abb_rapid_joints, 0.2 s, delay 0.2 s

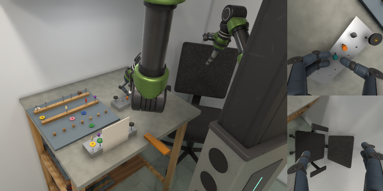R joints 15 -16 141 3 -115 4, 430 -311 260, 73 -20 -65, 61 -23 76, 126, tips 0 -75 146, 12 74 147, -12 74 147. L joints -30 0 91 -40 -85 -98, 457 86 36, 0 0 -100, 64 77 0, 21, tips 0 20 129, 12 -18 131, -12 -18 131. Torso joints 784. Base. Camera -324 471 629, 72 -42 -55, -45 -89 9
T_ROB_R: MoveAbsJ [15.3,-15.9,140.8,2.8,-115.3,3.7], vmax, fine, tool0;
T_ROB_R: g_MoveTo 126.1;
T_ROB_R: Set_thumb [0.0,-74.9,145.6];
T_ROB_R: Set_index [11.5,73.7,146.7];
T_ROB_R: Set_middle [-11.5,73.7,146.7];
T_ROB_L: MoveAbsJ [-29.8,0.0,91.1,-39.8,-84.6,-98.1], vmax, fine, tool0;
T_ROB_L: g_MoveTo 20.6;
T_ROB_L: Set_thumb [0.0,19.5,129.3];
T_ROB_L: Set_index [11.5,-18.3,130.8];
T_ROB_L: Set_middle [-11.5,-18.1,130.5];
Set_torso [784.0];
Set_base [0.0,0.0,0.0];

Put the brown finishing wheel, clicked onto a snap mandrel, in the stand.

T_ROB_R: Set_thumb [0.0,-74.8,145.6];
T_ROB_R: Set_index [11.5,73.6,146.8];
T_ROB_R: Set_middle [-11.5,73.6,146.8];
T_ROB_L: MoveAbsJ [-24.4,1.9,94.2,-39.8,-89.9,-99.7], vmax, fine, tool0;
T_ROB_L: g_MoveTo 22.6;
T_ROB_L: Set_thumb [0.0,20.5,129.3];
T_ROB_L: Set_index [11.5,-18.6,130.8];
T_ROB_L: Set_middle [-11.5,-18.9,130.5];
Set_base [0.1,0.0,0.0];
